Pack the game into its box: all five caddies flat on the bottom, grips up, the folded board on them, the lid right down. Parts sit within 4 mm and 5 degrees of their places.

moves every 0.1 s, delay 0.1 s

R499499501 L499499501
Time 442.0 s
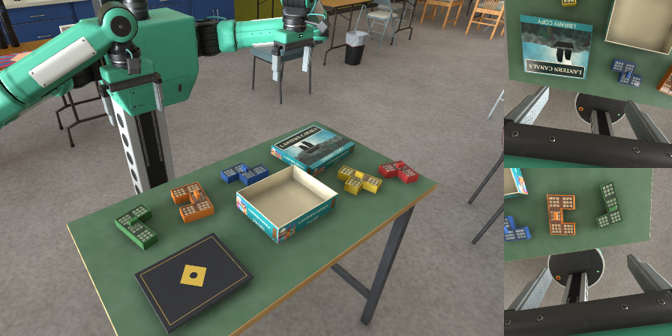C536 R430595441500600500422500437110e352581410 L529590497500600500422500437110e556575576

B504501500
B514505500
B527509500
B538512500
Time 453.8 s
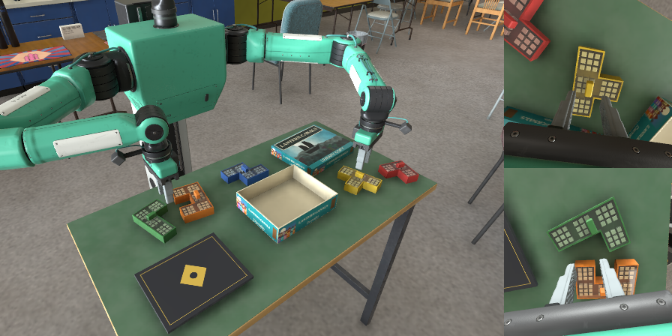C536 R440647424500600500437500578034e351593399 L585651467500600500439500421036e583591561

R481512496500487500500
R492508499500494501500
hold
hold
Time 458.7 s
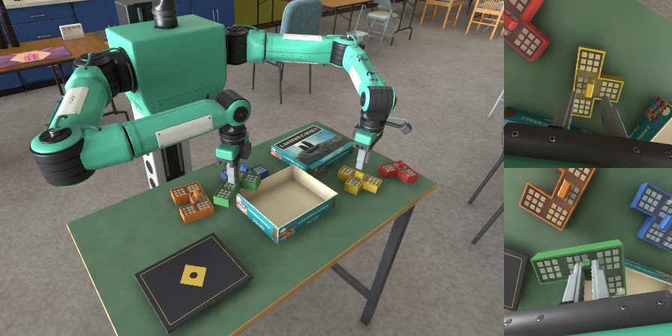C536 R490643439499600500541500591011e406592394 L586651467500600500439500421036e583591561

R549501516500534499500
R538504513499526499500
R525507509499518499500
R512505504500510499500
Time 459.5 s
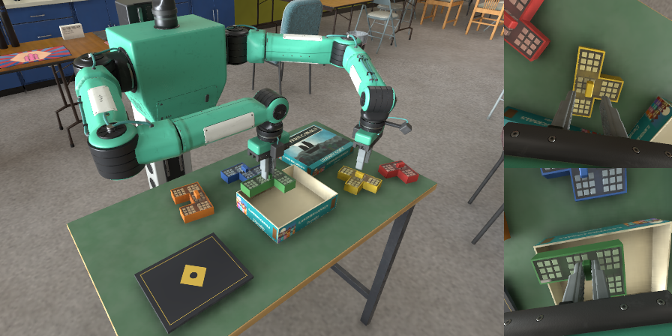C536 R511645446500600500579500561011e429594402 L585651467500600500439500421036e583591561

hold
hold
R498499500
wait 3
R499503500 L498509500
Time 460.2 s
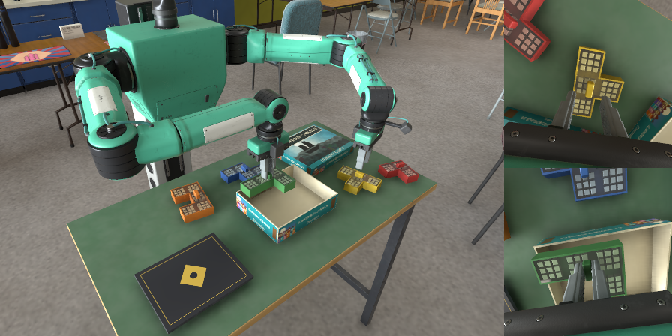C536 R511645446500600500579500561011e429594402 L586651468500600500439500421036e583591561

R499507501 L497520499
R498509501 L497523499
R497508501 L498519499500499500489
R494507501 L499513500
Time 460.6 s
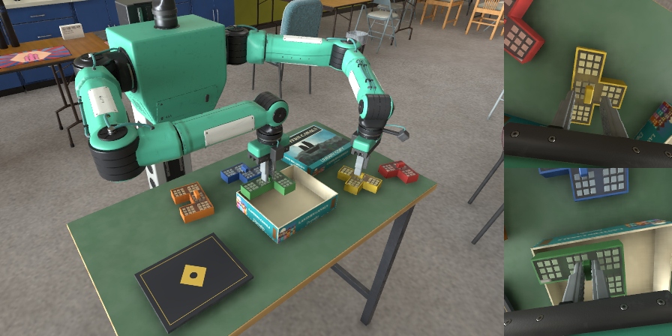C536 R511648446500600500579500561011e429595402 L585658467500600500439500421036e583594560

R491506502 L498507500500500500465
R491507501 L498502500
R493508500
R495511500
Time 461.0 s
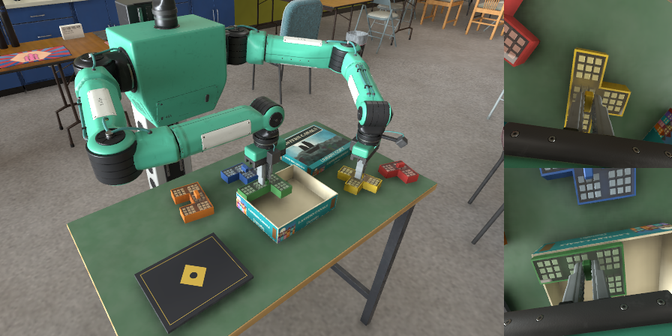C536 R509651447500600500579500561011e427597401 L585661467500600500440500420011e583596560

R496512501 L499499500
R496513501 L499490500
R497513500 L499479500
R497510500 L499467500
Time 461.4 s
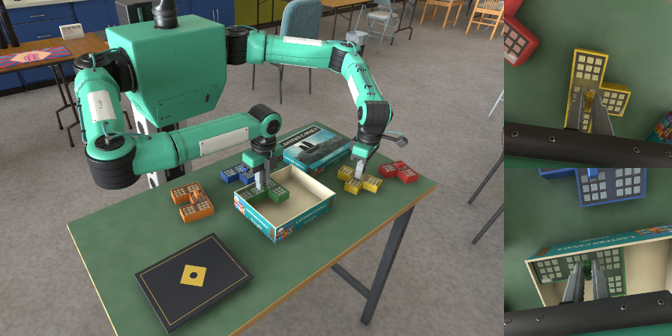C536 R507657447500600500579500561011e426600401 L585660467500600500440500420011e583596560

R497507501 L499460500e501482498
R498503501e502499501 L499463500
Re502497501 L499471500
L499483501
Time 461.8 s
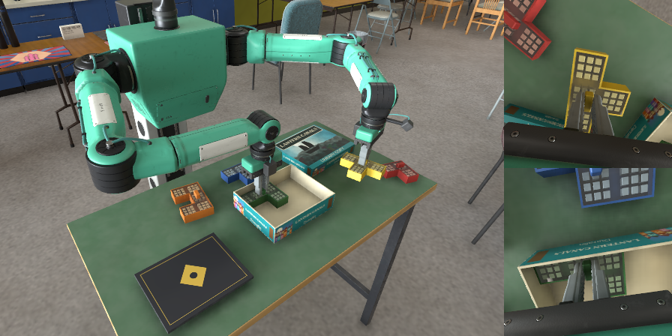C536 R507660447500600500579500561011e426602401 L585646467500600500440500420011e583589560

hold
L499498500
hold
hold
hold
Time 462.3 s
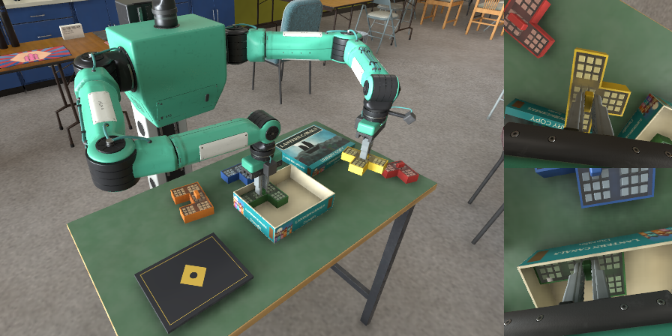C536 R507660447500600500579500561011e426601401 L585642467500600500440500420011e583587560

L498498500
hold
L498498500
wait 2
R499500500500500500514
R499500500500500500510
hold
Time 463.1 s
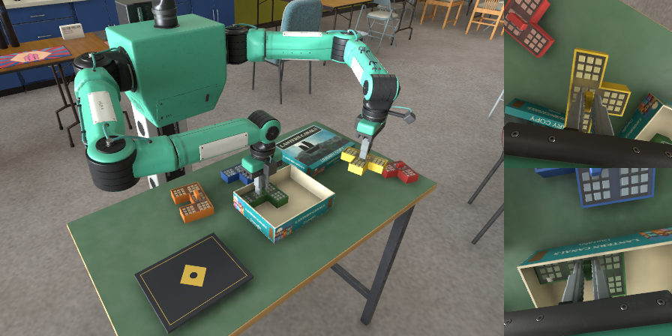C536 R507660447500600501579500561023e426601401 L585642467500600500440500420011e583587560

hold
R499493500 L493498498500501500500
R499483500 L484498495500502500500
R498470501 L472499490500504499500
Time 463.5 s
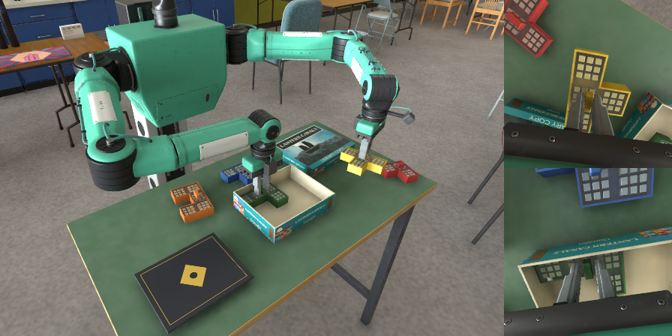C536 R507659447500600500579500561021e426601401 L584642466499600500439500421011e583587560

R497459503 L462499486500506499500
R492462514500500500505 L456499483500507500500
R486478530500501500500 L455499482500507501500
R481493542500501500509 L455499482500508501500
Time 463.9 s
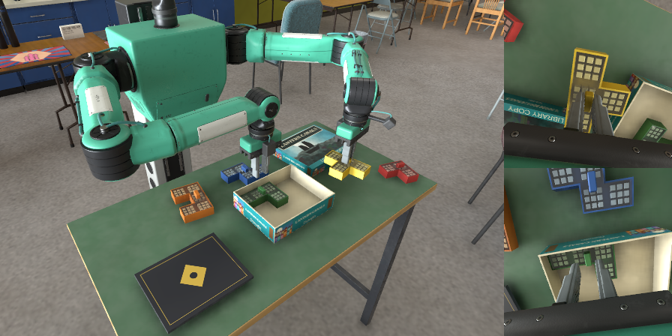C536 R505645451500600500579500561026e426594401 L568642460500600500432500426011e582588553

R479499546500501500500 L454499481500508500500
R479503545500501500504 L454499481500507500500
R480506542 L456500481500507500500e490500469
R485511532500501501500 L464502484500506500500e491500474
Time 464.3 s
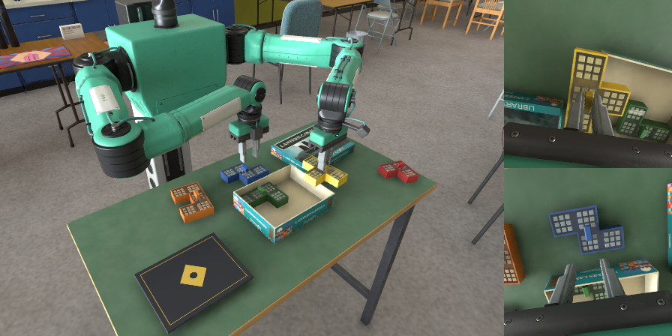C536 R497645469500600500580500560035e431594403 L550643452500600500425500434011e579589541

R492516517 L474504489499505500500e493502481
R497515505 L484505495
R499507501
hold
